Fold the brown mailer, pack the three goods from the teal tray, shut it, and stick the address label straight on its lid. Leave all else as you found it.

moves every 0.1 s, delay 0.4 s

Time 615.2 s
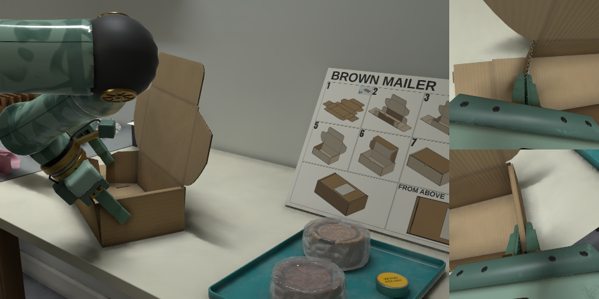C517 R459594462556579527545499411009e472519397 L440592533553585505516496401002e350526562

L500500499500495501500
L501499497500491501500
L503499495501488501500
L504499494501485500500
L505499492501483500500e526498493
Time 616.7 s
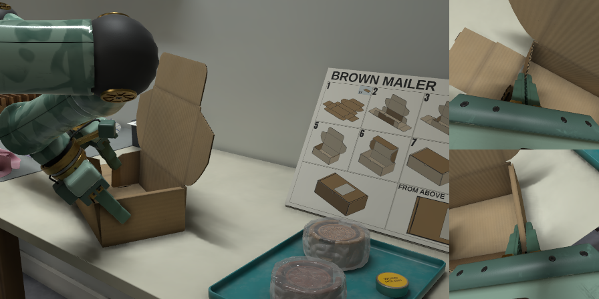C517 R459594462556578527544499410009e472519398 L444592525537585537569501428002e378519553

L507500497501483500500
L508500497501483500500
L509500498502482500500
L509500499502483500500
L508500500501483500500
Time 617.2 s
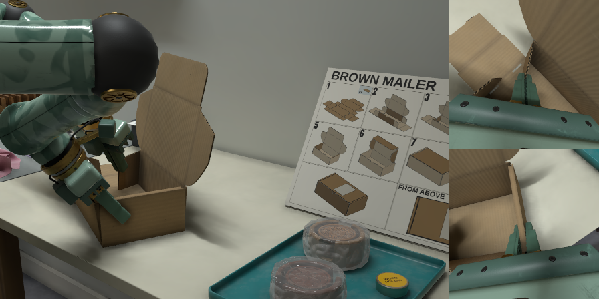C517 R459594462556578527544499410009e472519398 L448592522521585549590503457002e393518542

L507500500501484500500
L506499501501487499500
L505499501501490499500
L504500502501492500500
hold
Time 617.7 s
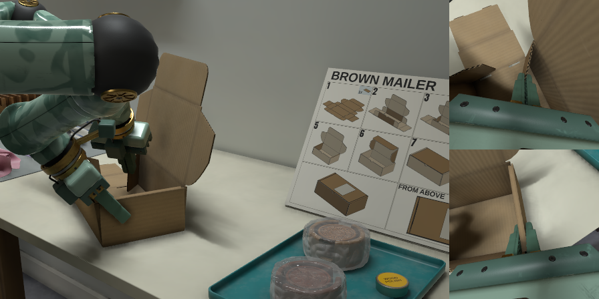C517 R459594462556578527545499410009e472519398 L451592520504584555599505485002e401517533

L500500502500499499500
hold
hold
L501500500
L501500499
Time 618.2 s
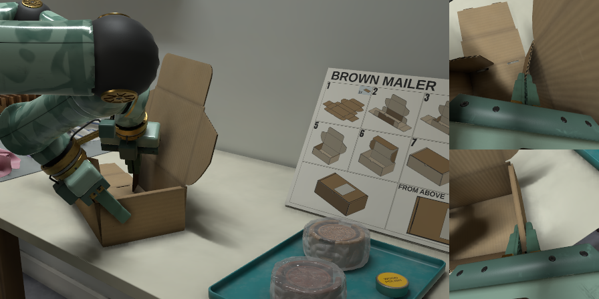C517 R459594462556578528545499411009e472520398 L453592520496583556600506499002e405517528

hold
L500500499
hold
hold
hold
hold
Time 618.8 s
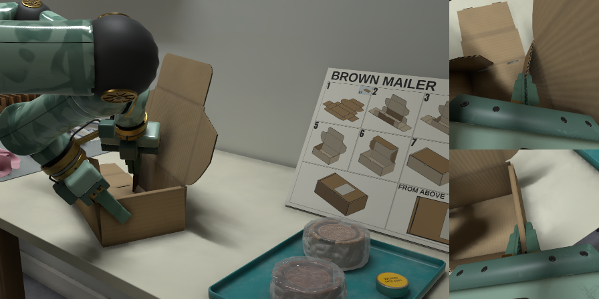C517 R459594462556578527545499411009e472520398 L453592520496583556600505499002e405517528

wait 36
L498499499500503499500
L496499499500507499500
L494499500499512499500
L492499500499515499500
L491500501499516499500
L491500502499517500500
L491500503499517500500
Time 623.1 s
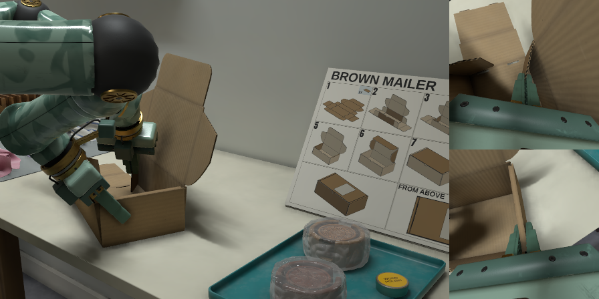C517 R459594462556578527545499411009e472519397 L452592520502583555599505489002e402517531

L492499504499516499500
L492499504499516499500
L492500505499516499500
L493500506499516500500
L493499507499516500514
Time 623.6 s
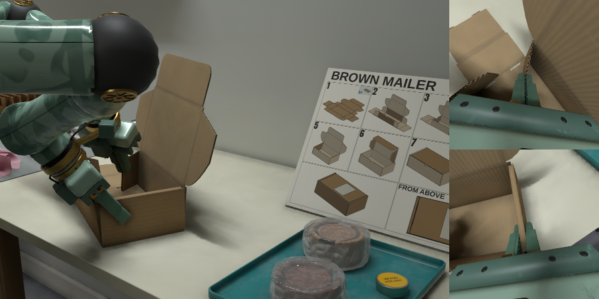C517 R459594462556578527545499411009e472519397 L448592521521584550591503458002e393517541

L494499507499516499506
L494500506499516499500
L495500506499516500506
L495499506499516500516
L495499506499515499500
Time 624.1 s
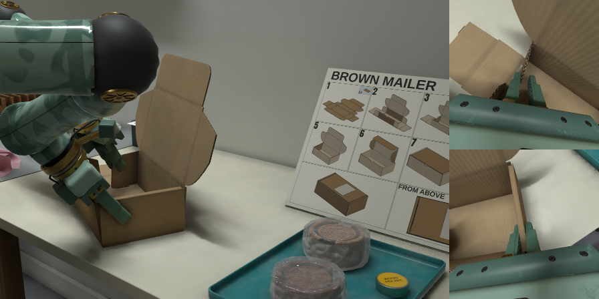C517 R459594462556579527545499411009e472519397 L444592524536585539573501431008e381519551

L496500506499513499504
L498501505499510500500
L499501503499507500500
hold
L499500500500501500500
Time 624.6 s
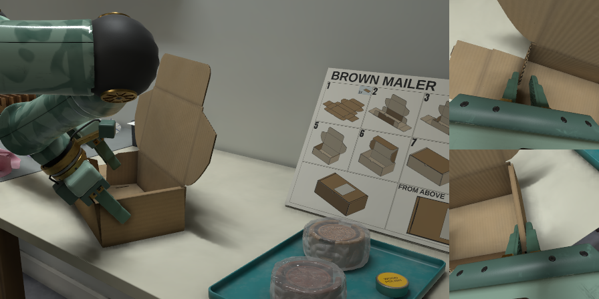C517 R459594462556578528545499411009e472519397 L443592528546585525550499413026e367521558

hold
L500499500
L499498500
L496492498
L492484496
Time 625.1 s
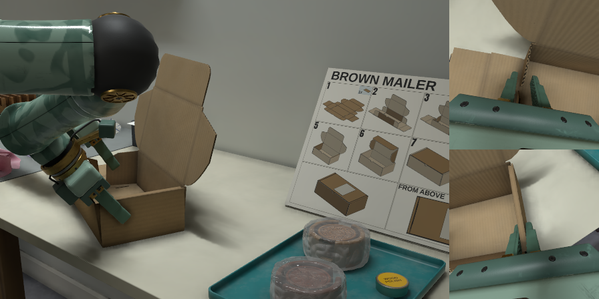C517 R459594462555579527545499411009e472519397 L442593529548585522544498410026e365521559

L487475497498500500500e486484504
L484470501496500499505
L481472510492501498500
L480478519488501497507
L480481523486501497500
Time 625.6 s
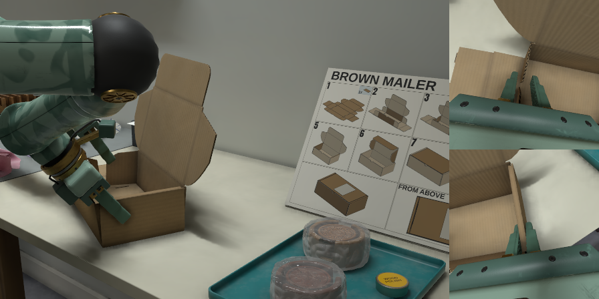C517 R459594462555579528545499411009e472519397 L439586528548585520544497410026e361517560

L481481524486501497504
R500501498 L483482525486501496500
R501501496502500501500 L484484525486501496507
R503501494503500501500 L486490524486501496500
R505501491504500502500 L488497523486502496508
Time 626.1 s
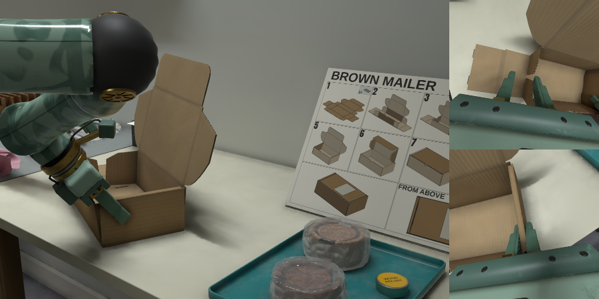C517 R459594462555579528545499411009e472519397 L428573537552585501541476412039e334515563

R506501489505500503500 L490503523486502497500
R507501488505501503500 L491506522485501497508
R507501487506501503500e503509470 L492507522485501496500
R507501487506500503500e501514463 L491508523486501496508
R508501486506500503500 L493508521487501496500
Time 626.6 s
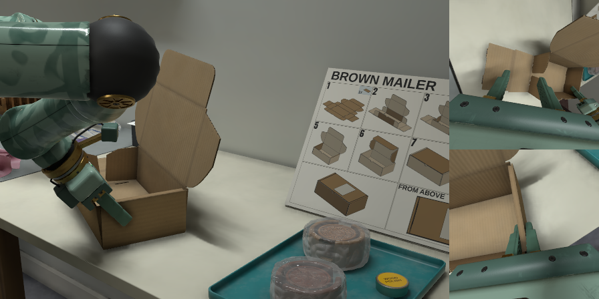C517 R460594459553578532546505411009e473520392 L422570550558579480537452420054e319517561

R508502485507500504500 L495510516487501496500
R507502486507500504500 L500519504488501497500
R507502487505501503500 L505526492490501497500
R507502489504501502500 L507528486492501498500
R505502491504500502500 L507525485494501498500e510517501
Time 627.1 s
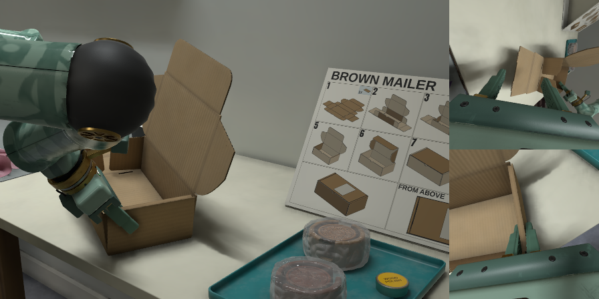C517 R464594452549577541545518412009e474524375 L417574561563566459531430436070e316519560

R504502493503500502500 L506521487495500499500e506521500
R503502495 L505517491496499499500
R503501496 L504509495498500499500
R502501498500500500500 L501503498
hold
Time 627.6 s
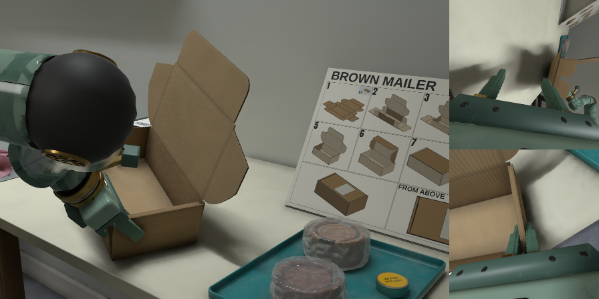C517 R467594447545575549543529415009e472525360 L420588556564555447527419448070e323525561

hold
L503497494
L506495488
L508494487
L508493488
